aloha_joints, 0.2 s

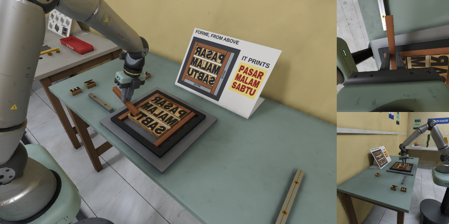R joints 6 27 15 107 8 59 -80, 472 99 102, -24 20 -95, 96 -9 -26, 16. Torso joints 485. Base. Camera 112 -468 587, 56 51 -66, 67 -74 -1
[0.099, 0.478, 0.260, 1.876, 0.141, 1.022, -1.395, 0.14, 0.485, 0.000, 0.000, 0.000]

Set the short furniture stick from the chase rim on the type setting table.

[0.040, 0.599, 0.274, 1.704, 0.192, 1.167, -1.263, 0.06, 0.485, 0.000, 0.000, 0.000]
